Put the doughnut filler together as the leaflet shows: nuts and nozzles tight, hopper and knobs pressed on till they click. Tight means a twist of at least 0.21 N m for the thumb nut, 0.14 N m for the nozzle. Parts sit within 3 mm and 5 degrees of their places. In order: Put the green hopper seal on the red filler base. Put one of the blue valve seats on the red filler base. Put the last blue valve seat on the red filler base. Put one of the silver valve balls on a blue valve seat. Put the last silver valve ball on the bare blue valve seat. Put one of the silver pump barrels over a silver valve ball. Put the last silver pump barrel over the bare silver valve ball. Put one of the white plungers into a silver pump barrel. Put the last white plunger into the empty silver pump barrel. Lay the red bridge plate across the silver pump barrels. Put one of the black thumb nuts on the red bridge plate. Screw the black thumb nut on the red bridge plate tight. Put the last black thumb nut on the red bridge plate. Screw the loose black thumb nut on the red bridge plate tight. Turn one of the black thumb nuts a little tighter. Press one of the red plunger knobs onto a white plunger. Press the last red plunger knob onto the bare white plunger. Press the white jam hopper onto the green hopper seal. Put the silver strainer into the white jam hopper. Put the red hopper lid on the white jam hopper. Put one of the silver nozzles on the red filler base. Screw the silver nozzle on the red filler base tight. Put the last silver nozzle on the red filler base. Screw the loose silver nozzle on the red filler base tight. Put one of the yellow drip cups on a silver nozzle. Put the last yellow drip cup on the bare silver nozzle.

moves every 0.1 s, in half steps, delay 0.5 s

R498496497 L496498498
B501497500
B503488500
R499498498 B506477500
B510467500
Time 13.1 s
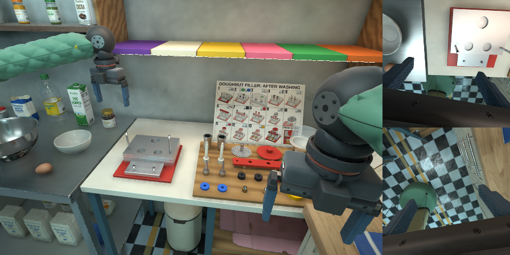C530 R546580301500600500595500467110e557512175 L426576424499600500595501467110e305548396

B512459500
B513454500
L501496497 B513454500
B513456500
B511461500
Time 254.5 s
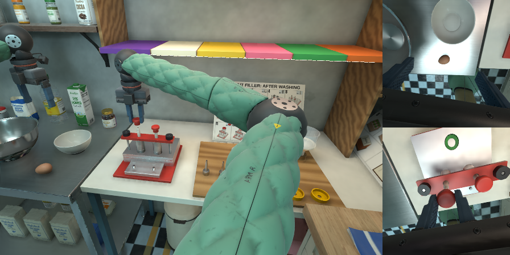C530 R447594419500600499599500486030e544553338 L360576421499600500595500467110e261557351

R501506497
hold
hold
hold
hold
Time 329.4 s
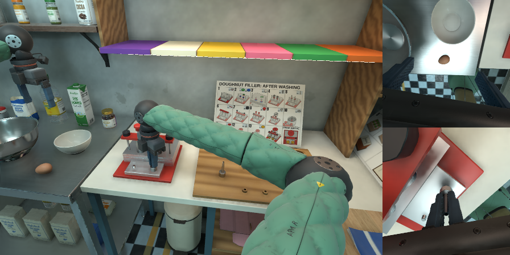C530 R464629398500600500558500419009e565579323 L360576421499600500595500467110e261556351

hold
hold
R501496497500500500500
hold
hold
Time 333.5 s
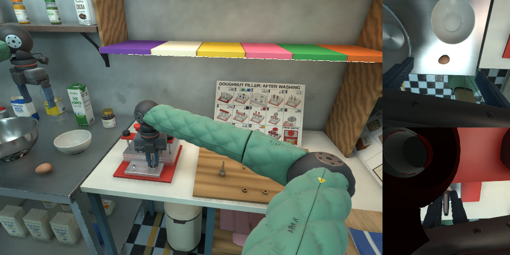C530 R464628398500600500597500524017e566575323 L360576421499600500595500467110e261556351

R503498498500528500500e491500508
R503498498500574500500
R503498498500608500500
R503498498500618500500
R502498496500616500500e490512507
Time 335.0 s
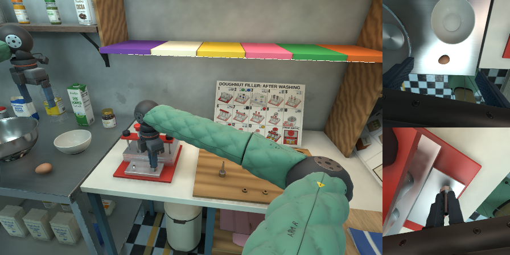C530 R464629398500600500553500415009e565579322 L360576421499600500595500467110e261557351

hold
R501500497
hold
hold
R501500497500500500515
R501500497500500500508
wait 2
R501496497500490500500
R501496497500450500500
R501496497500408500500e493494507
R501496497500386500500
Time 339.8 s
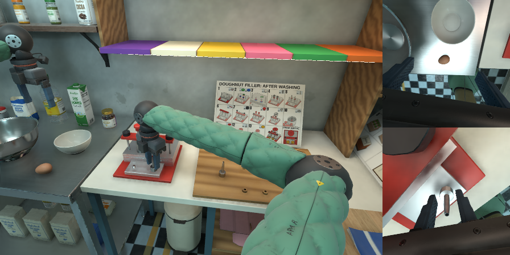C530 R463630398500600500586500450034e565578323 L360576421499600500595500467110e261556351

R502500496500436500500
hold
hold
hold
hold
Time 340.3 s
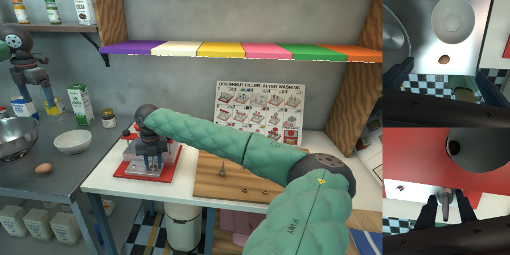C530 R464632398500600500592500540034e566577322 L360576421499600500595500467110e261556351

hold
R501496497500504500500
R501496497500524500500
R501496497500548500500e493508504
R501496497500560500500
R501496497500562500500
R501498497500546500500
R501498497500532500500e491502508
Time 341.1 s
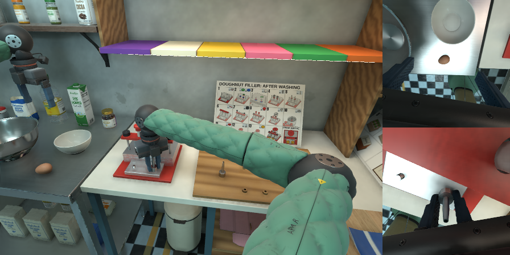C530 R464632398500600500588500548025e566577322 L360576421499600500595500467110e261556351

R501498497500488500500
hold
hold
hold
hold
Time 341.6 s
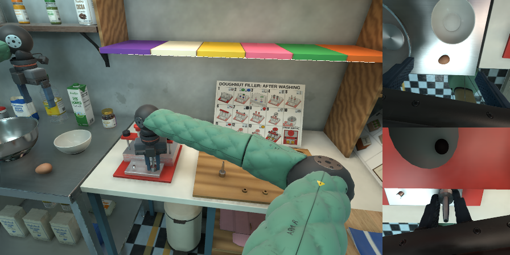C530 R464632398500600500600500505024e565578322 L360576421499600500595500467110e261556351

R503498498501526502500
R503498498501548502500
R503498498500542500500
hold
hold
hold
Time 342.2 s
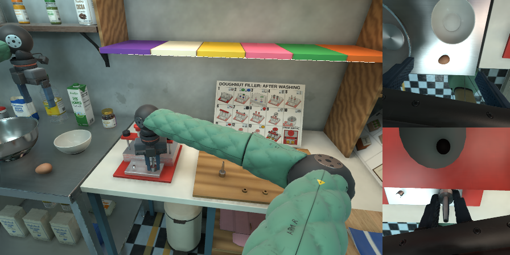C530 R464632398500600500599500511024e566578322 L360576421499600500595500467110e261556351

R503498498500502500515
R503498498500502500511
hold
hold
hold
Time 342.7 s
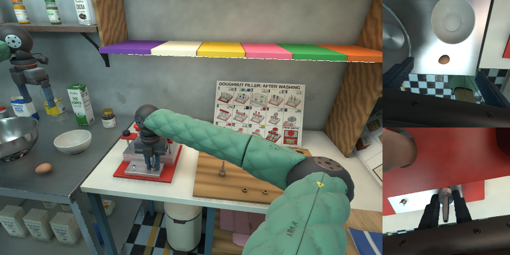C530 R463632398500600500599500489024e566579322 L360576421499600500595500467110e261556351

hold
R501488497
R501476497
R501460497
R501448497
R502434499
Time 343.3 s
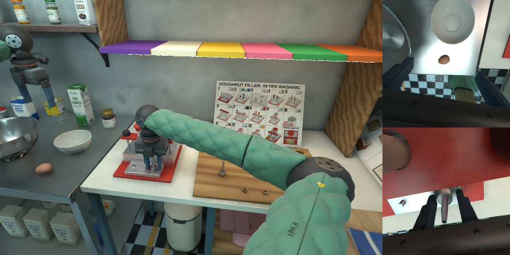C530 R464632398500600500599500488035e566579322 L360576421499600500595500467110e261556351

R508426497500498500503
R534430497500494500500
R566436495500488500496e532472472
R591454493500484500500e543480460
R603466493501482502491e548486452
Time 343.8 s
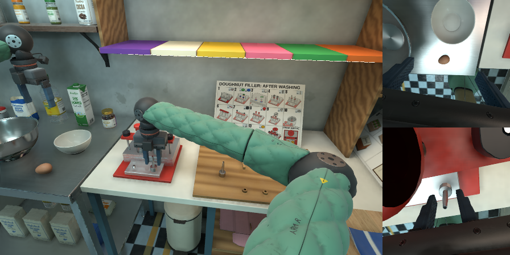C530 R464622398500600500599500488035e566574323 L360576421499600500595500467110e261556351

R609480491500480500500e550498446
R610482493500480500497e547496448 Le504500507
R605494493500480500500e543500448
R611502494500480500500
R609502496500480500500
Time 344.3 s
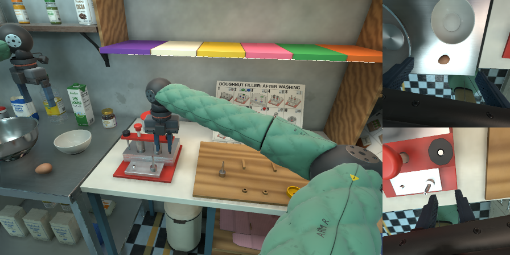C530 R480610397499600500600501499029e575568314 L360576421499600500595501467110e261556351

R610510493499480498500
R597518492502482499500
R586524492502486499500e524510460
R567530492500488500500
R547530495500492500500
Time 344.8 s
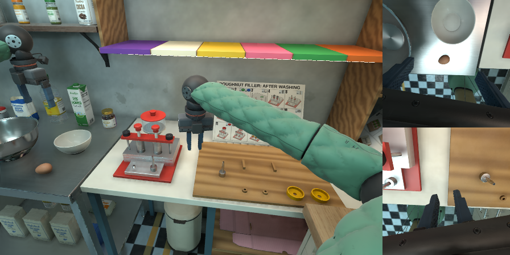C530 R508608396499600500599501517026e588567298 L360576421499600500595500467110e261556351

R526528495500496500500
R515522497
R506510498
R502502496
hold
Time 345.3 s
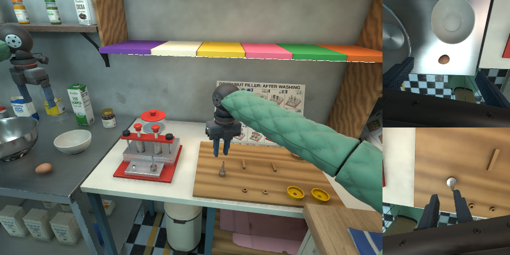C530 R528615395499600500596501529026e595569287 L360576421499600500595500467110e261556350

R501498497
hold
hold
hold
hold
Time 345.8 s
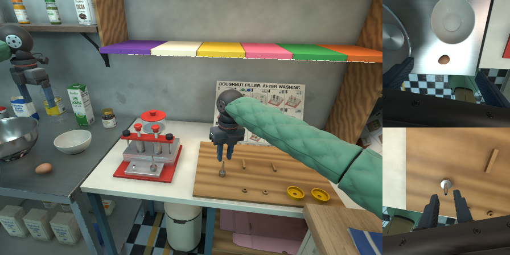C530 R530618395499600500596501530026e595571286 L360576421499600500595500467110e261556350

hold
R501506497
R501518497
R501534497
R502546499
R501546497
R501538497
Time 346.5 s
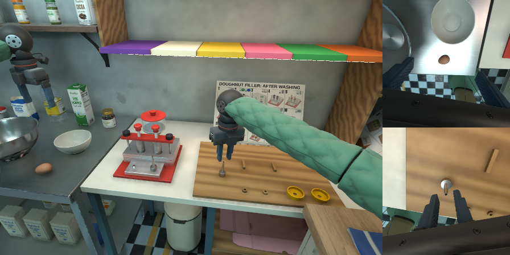C530 R529619395499600500596501530026e595571286 L360576421499600500595500467110e261556350

R501528497
R502520496e494508509
hold
R501500497
hold
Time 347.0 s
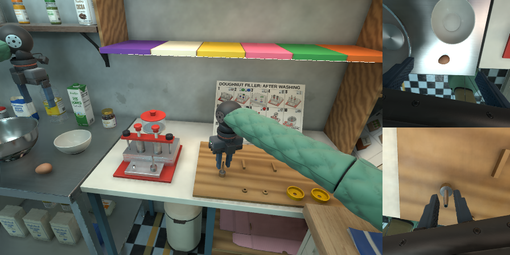C530 R529629395499600500596501530026e595576286 L360576421499600500595500467110e261556350

R501498497502500499474
hold
R501496497500500500500
R502496499
hold
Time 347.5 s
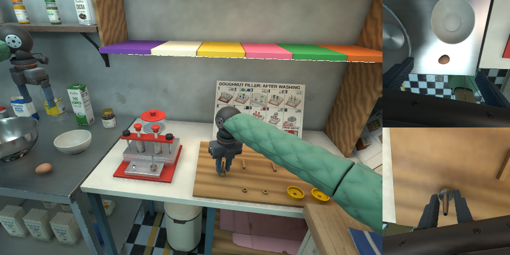C530 R529632395499600500596501530026e595577286 L360576421499600500595500467110e261556350

hold
hold
hold
hold
hold
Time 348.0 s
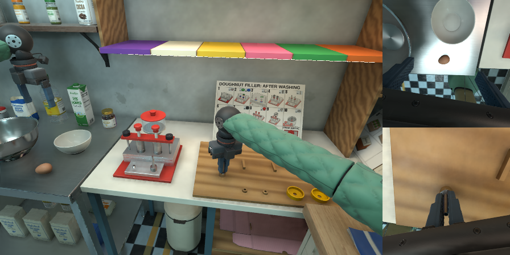C530 R530632395500600500596500530009e595577286 L360576421499600500595500467110e261556350

R502496496
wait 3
R501484497
R498468497
R484448498500498500500
R465438501500496500500
R436432504500494500500
R412438505500492500500e466474561
R396444506500488500500
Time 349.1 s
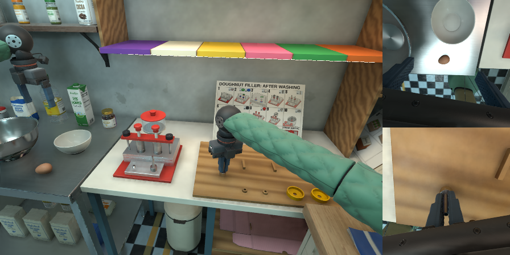C530 R530630395499600500596500530009e595576286 L360576421499600500595500467110e261556350

R392452506500488500500
R389460506500488500500
R388466504500490500500
R385472503500488500500e438492577
R386476505500488500500e437492572
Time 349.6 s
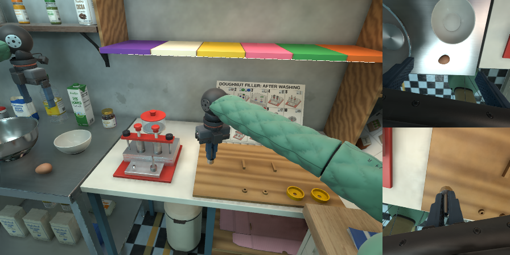C530 R512615396500600500593500535009e589569296 L360576421499600500595500467110e261556350

R385482506501488502500e429492575
R383488504501488502500
R382498506501488502500 L502498496
R383504507500488500500
R396520506500490500500
